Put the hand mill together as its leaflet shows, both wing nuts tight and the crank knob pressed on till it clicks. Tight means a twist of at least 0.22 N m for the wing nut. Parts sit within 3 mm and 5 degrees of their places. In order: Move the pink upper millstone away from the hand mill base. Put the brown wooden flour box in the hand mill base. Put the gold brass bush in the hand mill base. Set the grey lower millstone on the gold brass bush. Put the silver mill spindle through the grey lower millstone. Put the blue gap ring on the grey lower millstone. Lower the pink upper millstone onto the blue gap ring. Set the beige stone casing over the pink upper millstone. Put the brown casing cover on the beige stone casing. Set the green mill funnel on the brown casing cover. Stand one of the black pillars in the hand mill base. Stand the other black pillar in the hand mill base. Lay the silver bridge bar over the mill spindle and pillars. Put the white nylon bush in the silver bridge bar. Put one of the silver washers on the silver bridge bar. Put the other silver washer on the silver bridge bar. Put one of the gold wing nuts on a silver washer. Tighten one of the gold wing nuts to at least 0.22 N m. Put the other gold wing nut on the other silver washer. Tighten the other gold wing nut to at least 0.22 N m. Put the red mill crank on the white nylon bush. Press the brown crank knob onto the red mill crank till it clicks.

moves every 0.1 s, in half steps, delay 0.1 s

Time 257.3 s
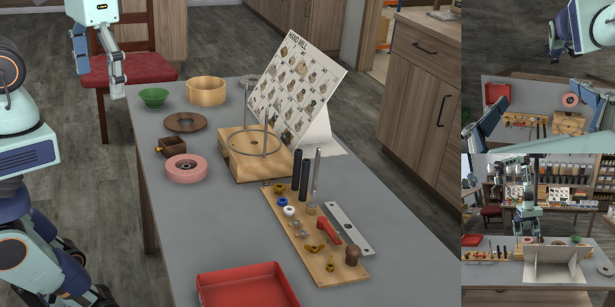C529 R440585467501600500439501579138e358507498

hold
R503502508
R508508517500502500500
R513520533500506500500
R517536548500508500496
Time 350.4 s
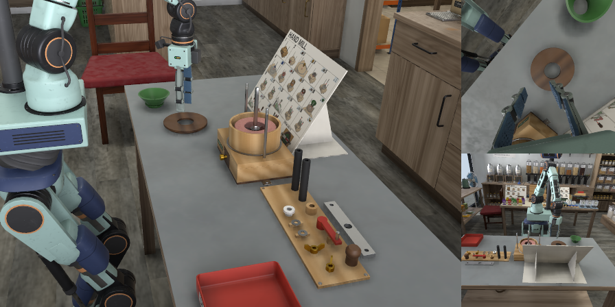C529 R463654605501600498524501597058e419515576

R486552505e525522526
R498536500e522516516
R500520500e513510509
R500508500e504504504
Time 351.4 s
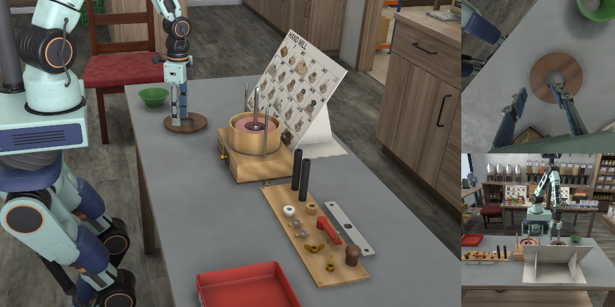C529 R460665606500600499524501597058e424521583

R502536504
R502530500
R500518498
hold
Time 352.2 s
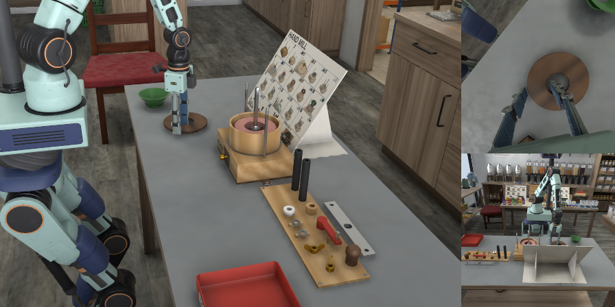C529 R461672607500600499524500597056e428525587

R500500500500500500460
R500500500500500500490
R500500500500500500490
R500500500500500500490
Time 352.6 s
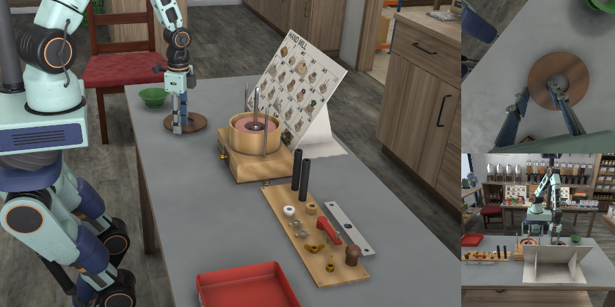C529 R461672607500600500524500597046e429525587

hold
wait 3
R504480498
R507458491
R518438478
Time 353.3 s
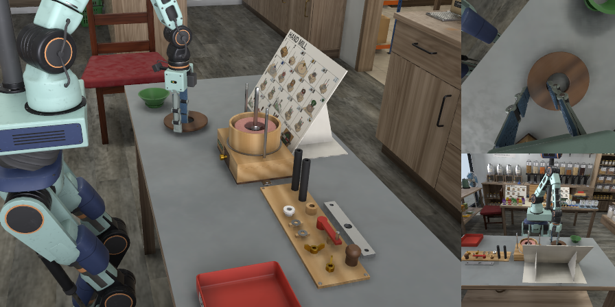C529 R461670606501600500524500597046e428524586

R531426467
R540414460
R544408455
R547408451
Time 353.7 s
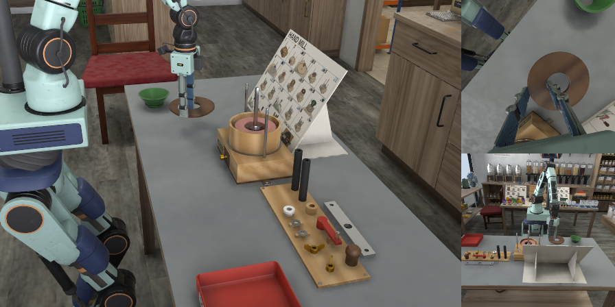C529 R468653599501600500524500597046e422516575

R549412449
R551414446
R548416445
R550416444
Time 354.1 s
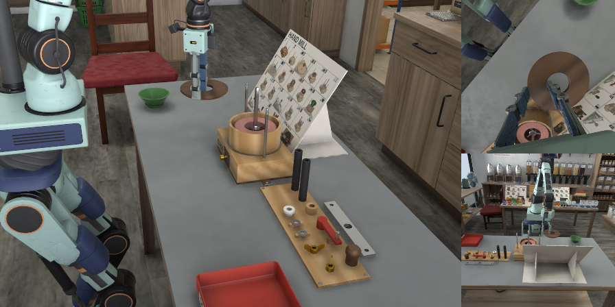C529 R478633587500600500524500597046e416511564

R550418444
R554424444
R556430440
R562438435
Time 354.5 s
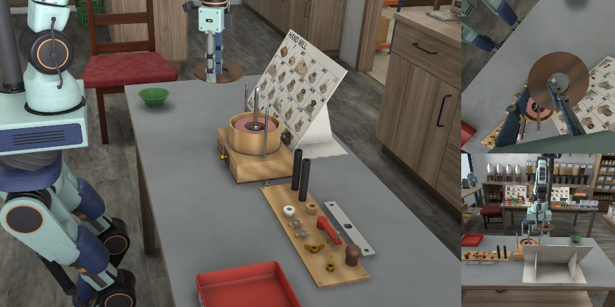C529 R490616575500600500524500597046e414509557

R567446431
R569468430
R565490431
R561524433
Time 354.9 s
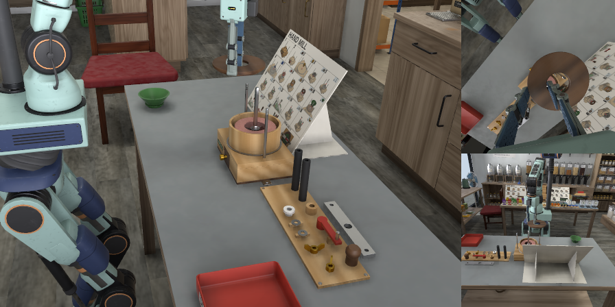C529 R504606560500600500524500597046e420510556

R552554444
R538582458
R521594474
R509594487
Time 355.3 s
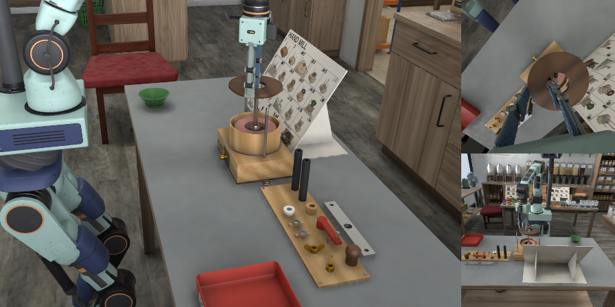C529 R514619549499600500524500597046e433516556

R502588498
R498568500
R498548500
R500526502
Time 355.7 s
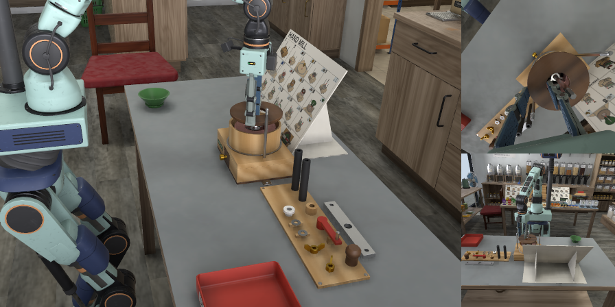C529 R514636548500600499524500597046e441521557

R500512502500500500500
R500504500
hold
hold
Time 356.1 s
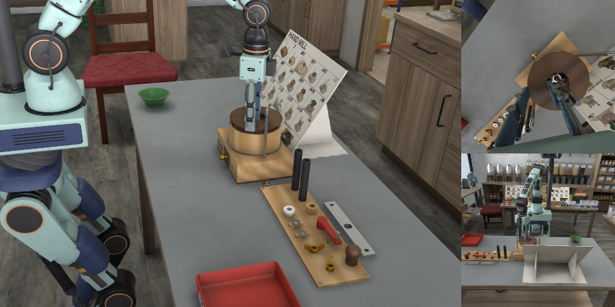C529 R514639548500600499524501597046e442523557

hold
R498498504
R499498508
R499502508
R499506506502500500500
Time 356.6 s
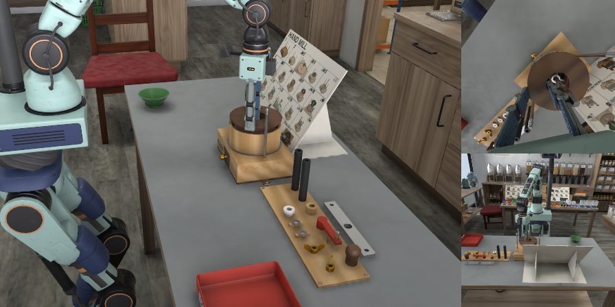C529 R514639549500600499524501597046e442523557

R498508502
R500508500
R500506500
R500504500
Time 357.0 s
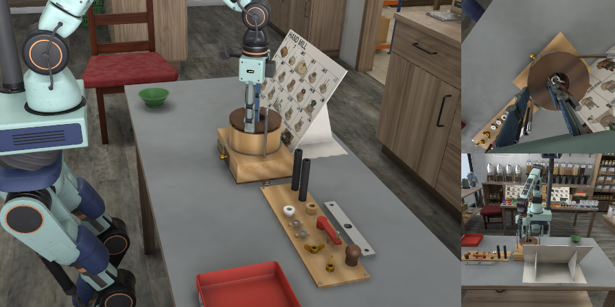C529 R514641549500600500524500597046e443523557

R498504500
R498504500
R500504500
R500506500
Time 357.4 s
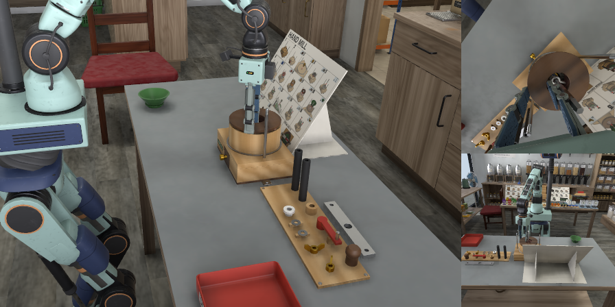C529 R514642549500600500524500597046e443523557

R502506500
R500506500
R500504500
R500502500
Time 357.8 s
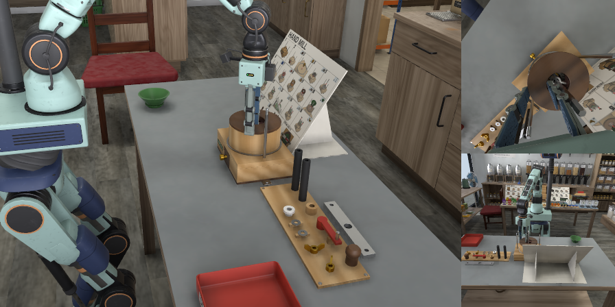C529 R514643549500600500524500597046e444524557

R500500500
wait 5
R500500498500500500515
R500500498500500500505
R500500498
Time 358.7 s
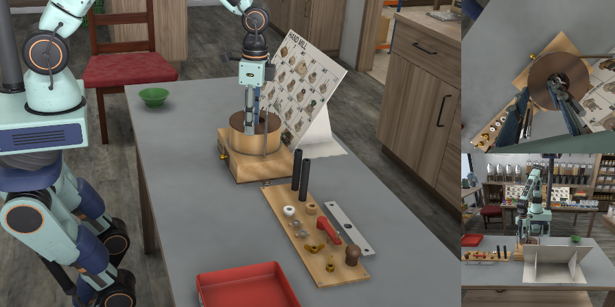C529 R514643549500600500524500597046e444524557

R500498500
R500490500
R500482498
R499480492
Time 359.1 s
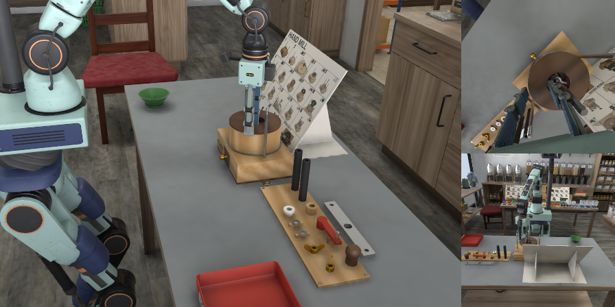C529 R514642549500600500524500597051e443523557

R495478488
R483476494
R470474503
R445478516
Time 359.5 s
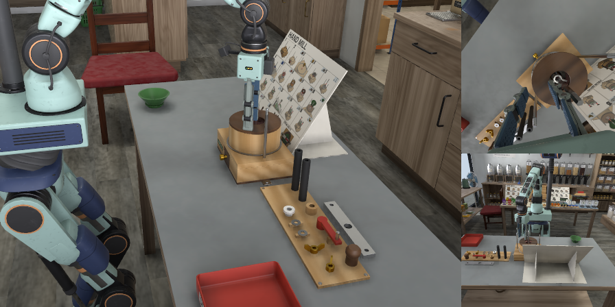C529 R512637547500600500524500597051e440521556

R422484524
R407492538
R407498550500500500540
R408502564498500502540
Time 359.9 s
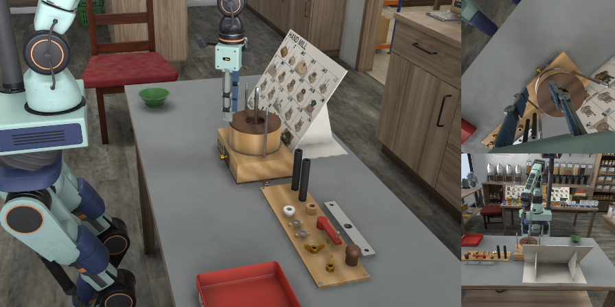C529 R497634552501600500524500597051e427513556

R415504571500500502540
R424508580500500502540
R433510589500500502540
R440514595500500502540
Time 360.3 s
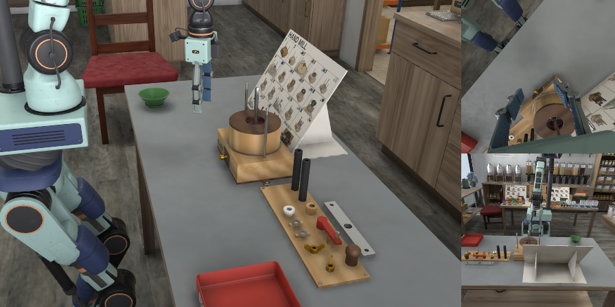C529 R479635568501600500524500597082e414509556

R448516598500500502539
R454518599
R461520603
R465522604
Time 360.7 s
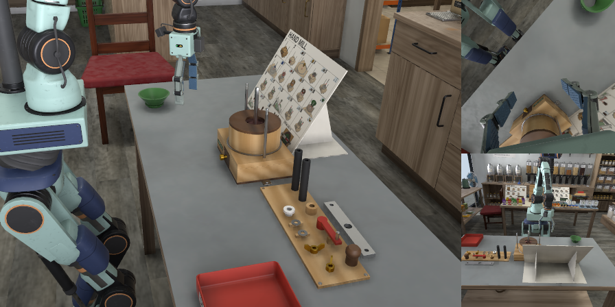C529 R467638589501600499524501597116e411509562

R467522604
R467518606
R467516604
R464520602
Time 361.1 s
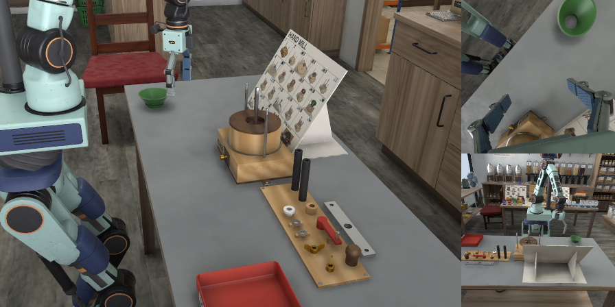C529 R459643612500600499524501597130e413512573

R462524602
R460524601
R454522601
R446526596
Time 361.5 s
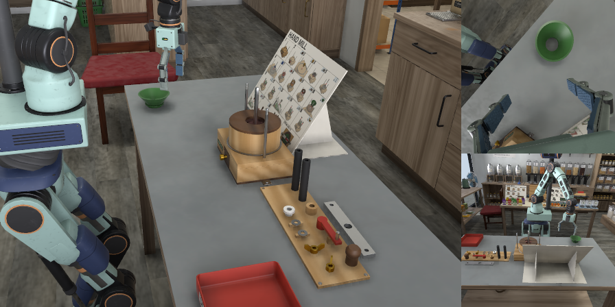C529 R451647635500600499524501597130e413518586

R439530587
R437536571
R443536550
R459536530
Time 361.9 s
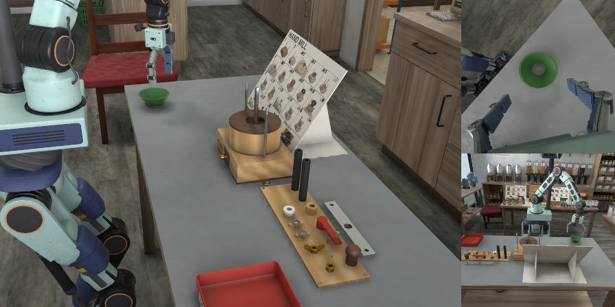C529 R439654653500600499524501597130e410525598

R477532514
R492524505
R498512500
R500504500
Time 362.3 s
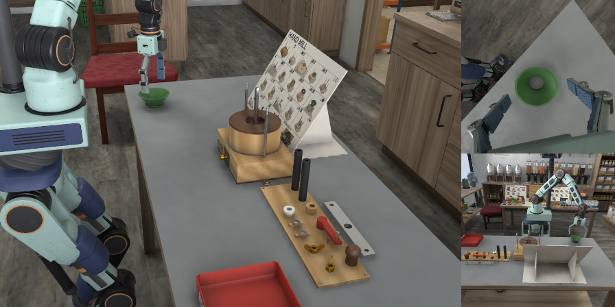C529 R433661657500600499524501597130e408529603

hold
hold
R502514496
R501526492
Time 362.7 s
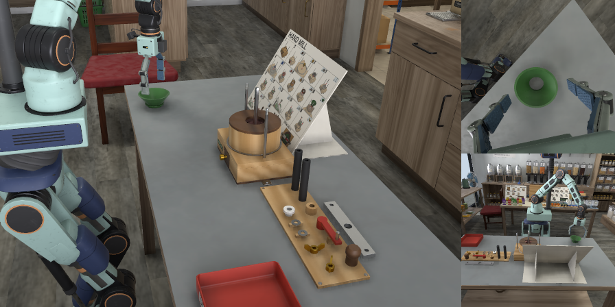C529 R433661657500600500524500597130e408529603

R501528492
R502522496
R500514496
R500506498
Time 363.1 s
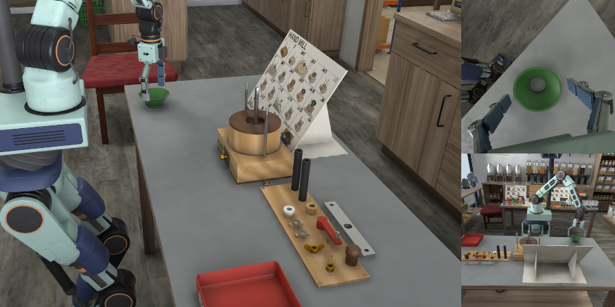C529 R433667656500600499524501597130e410532605

hold
R500498500500500500460
R500498500500500500460
R500500500500500500460
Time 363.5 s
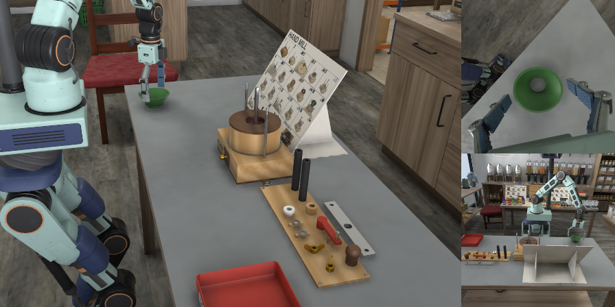C529 R433667656500600500524500597126e410532606

R500500500500500500460
R500500500500500500460
R500500500500500500490
R500500500500500500490
R500500500500500500490
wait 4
R506482495
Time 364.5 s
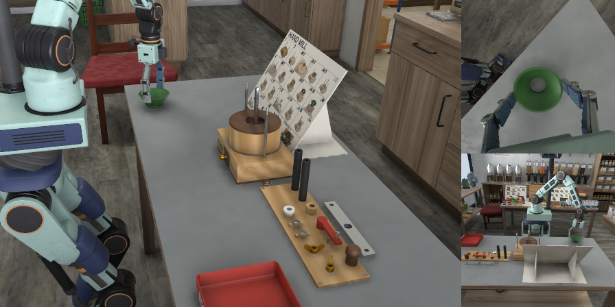C529 R433667656500600500524500597108e410532605

R513464487
R527450469
R541446453
R552444442
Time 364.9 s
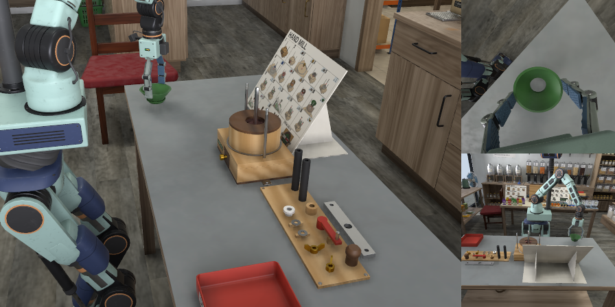C529 R436661653500600500524500597108e410527601

R560446435
R565446431
R567448429
R565448429
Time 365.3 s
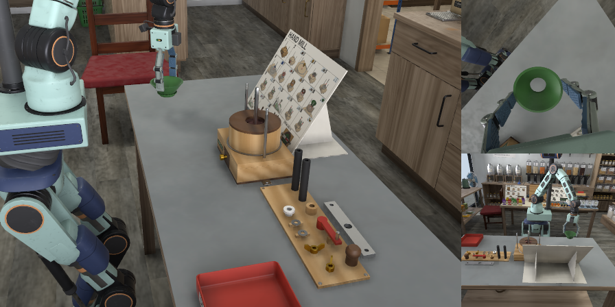C529 R448649639500600500524500597108e413519588

R563448427
R563448427
R563452425
R565452425
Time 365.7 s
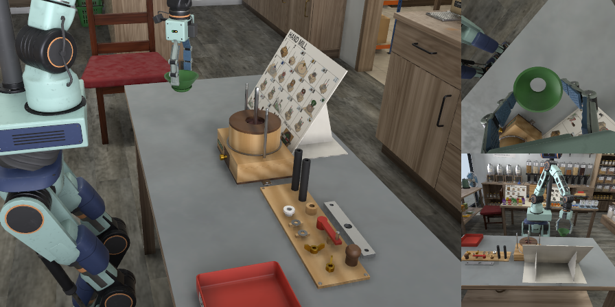C529 R462637623500600500524500597108e414514576

R566452425
R567452427
R567454429
R567456427
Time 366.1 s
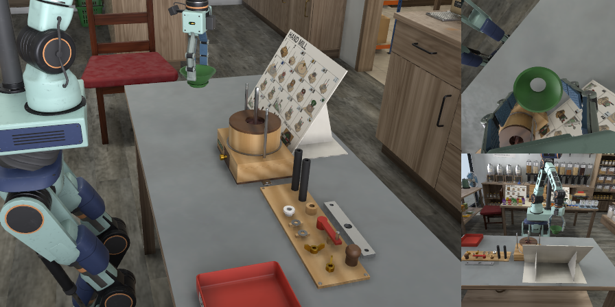C529 R477627606500600500524500597108e415511567

R568460424
R566460425
R565460427
R566458425
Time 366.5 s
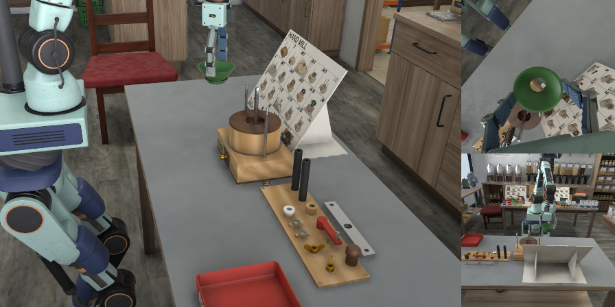C529 R491617590500600500524500597108e418511562

R568458424
R569462426
R567468427e538516498
R560478435
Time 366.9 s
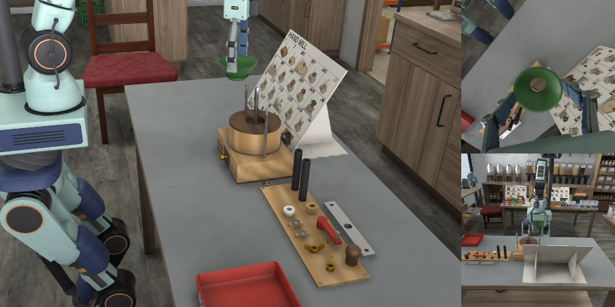C529 R506608574500600500524500597108e425513559

R549488449
R532508464
R518530482
R507556493
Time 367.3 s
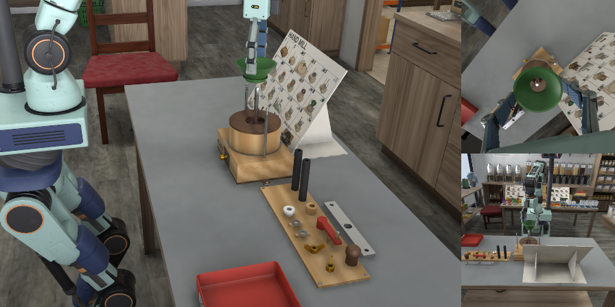C529 R516606562500600500524500597108e432517559

R502574498
R500584498
R500582498
R500566500
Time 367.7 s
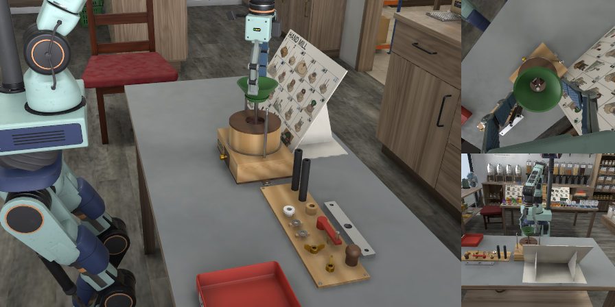C529 R517621561500600500524500597108e437520560

R498544500
R498524500
R498512500
hold
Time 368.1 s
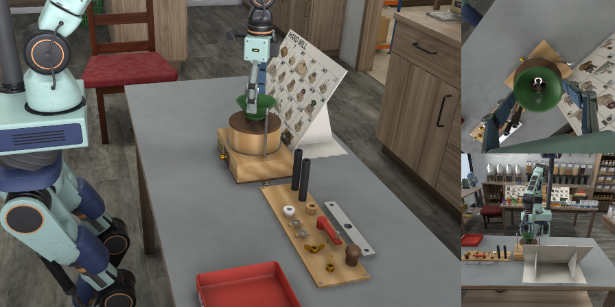C529 R517632561500600500524500597108e440522561

hold
hold
R500502500
R500506502
R500508502
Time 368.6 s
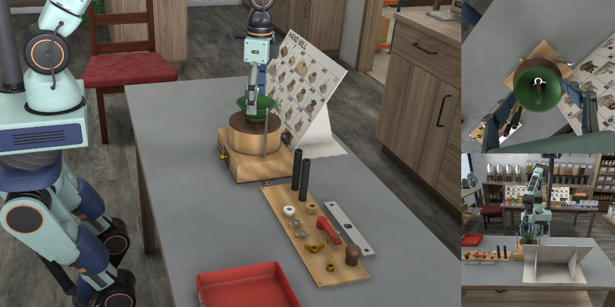C529 R517633561500600500524500597108e441522561

R500506500
R500504500
R500502500
R500504500
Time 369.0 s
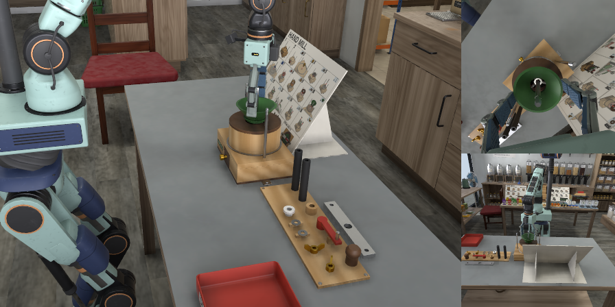C529 R517634561500600500524500597108e441523561

R500504500
R500504500
R498504502
R498504502
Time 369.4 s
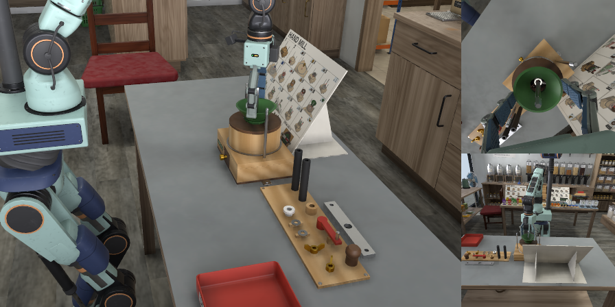C529 R517635561500600500524500597108e442523561

R500504500
hold
R500504500
R500504500
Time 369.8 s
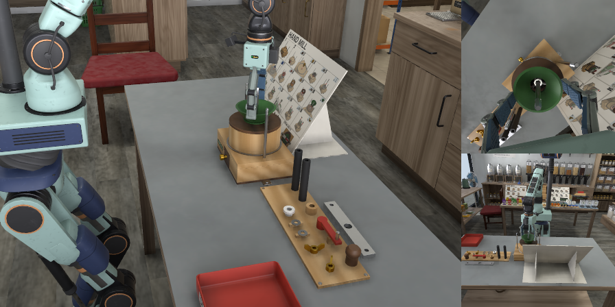C529 R517636561500600500524500597108e442523561

hold
hold
R500502500500500500514
hold
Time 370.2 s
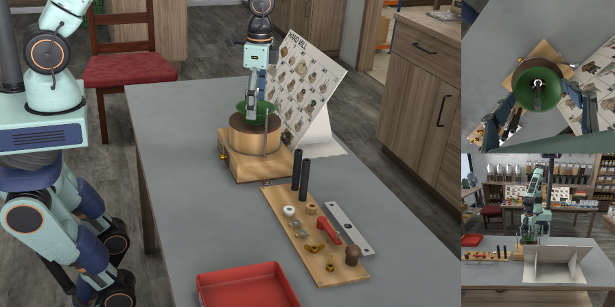C529 R517636561500600500524500597108e442523561

hold
hold
R500490500
R502472498
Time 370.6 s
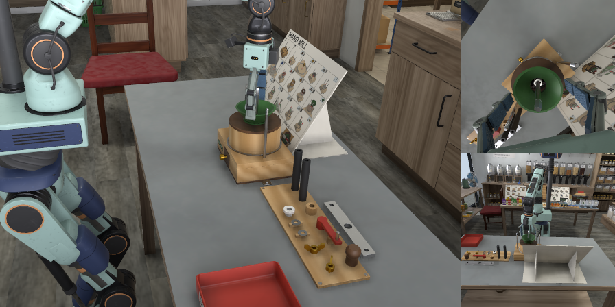C529 R517636561500600500524500597122e442523561

R509462487500504500500
R517462470500508500500
R531472450500512500460
R545484431500516500460
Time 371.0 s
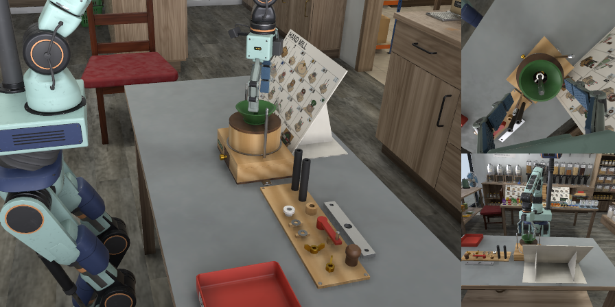C529 R520628557500600500528500596122e441522560

R556494418500520500460
R561502413500522500460
R561506415500524500460
R559512415500524500460
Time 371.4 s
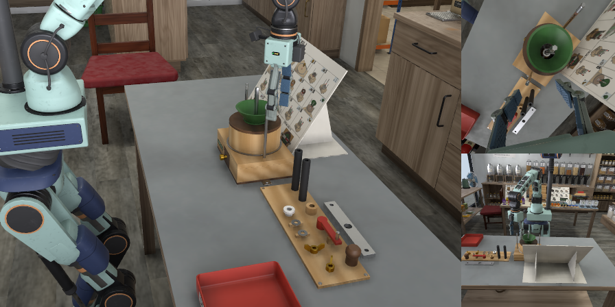C529 R532627539500600500542500591079e449528554

R550518424500520498462
R541526435498516498500
R528530459500510498500
R516532480500506498500
